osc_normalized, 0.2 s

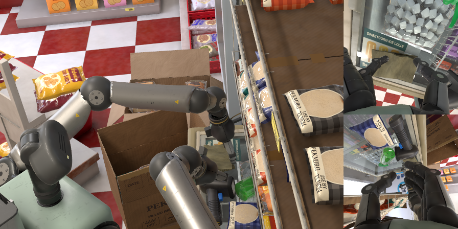R 416 -221 1007, 57 23 -79, -38 93 0, 19, tips 0 -19 145, 23 17 147, 0 18 147, -23 17 147. L 642 -90 861, 17 -5 -98, -54 -84 -5, 55, tips 0 38 145, 23 -104 128, 0 -35 147, -23 -104 128. Camera -379 -1018 2109, 52 60 -61, 69 -71 -11

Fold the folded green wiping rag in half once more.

[0.000, 0.000, 0.000, 0.000, 0.000, 0.000, 0.70, 0.000, 0.000, 0.000, 0.000, 0.000, 0.000, 0.000, 0.000, 0.000, 0.000, 0.000, 0.000, 0.010, -0.008, -0.059, 0.013, -0.007, -0.001, 0.13, 0.000, 0.000, 0.000, 0.000, 0.000, 0.000, 0.000, 0.000, 0.000, 0.000, 0.000, 0.000]
